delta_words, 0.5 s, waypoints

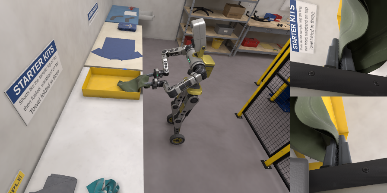R 136 1026 1424, -97 17 -16, -17 -99 0, 3. L 117 1057 1310, -100 7 -5, 7 100 0, 4. Base. Camera 2010, 7 68 73, 99 -11 0

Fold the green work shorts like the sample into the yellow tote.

R right 25 down 43 away 2 tipleft 8 close 1 L right 11 down 18 near 2 tipaway 0 open 1 B500500500
